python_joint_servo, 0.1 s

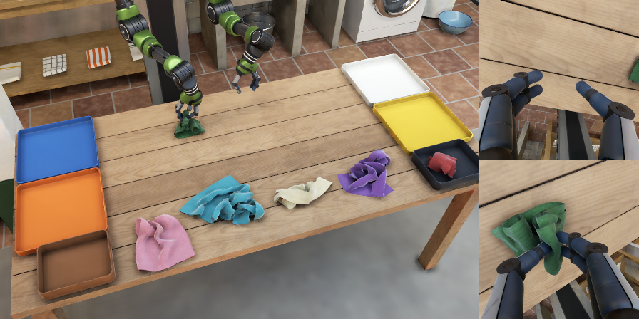R joints -23 19 71 13 -79 126, 537 -44 81, -9 -38 -92, -23 -89 39, 4, tips 0 -16 145, 12 4 148, -12 5 147. L joints 13 8 94 41 -103 93, 514 251 146, 1 0 -100, 12 -99 0, 47, tips 0 33 146, 12 -32 147, -12 -31 147. Torso joints 756. Base. Camera 1978 -249 1393, -64 20 -74, 31 95 0
right.servo_j([-0.408, 0.325, 1.240, 0.233, -1.371, 2.203])
right.gripper.move(0.004)
right.move_thumb(0.000, -0.016, 0.145)
right.move_index(0.012, 0.004, 0.148)
right.move_middle(-0.012, 0.005, 0.147)
left.servo_j([0.234, 0.144, 1.645, 0.722, -1.803, 1.622])
left.gripper.move(0.047)
left.move_thumb(0.000, 0.033, 0.146)
left.move_index(0.012, -0.032, 0.147)
left.move_middle(-0.012, -0.031, 0.147)
torso.move(0.756)
base.move(0.000, 0.000, 0.000)

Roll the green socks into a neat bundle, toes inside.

right.servo_j([-0.482, 0.401, 1.104, 0.184, -1.389, 2.103])
right.gripper.move(0.000)
right.move_thumb(0.000, -0.007, 0.142)
right.move_index(0.012, -0.004, 0.144)
right.move_middle(-0.012, -0.001, 0.144)
left.servo_j([0.287, 0.147, 1.648, 0.722, -1.843, 1.587])
left.gripper.move(0.048)
left.move_thumb(0.000, 0.033, 0.145)
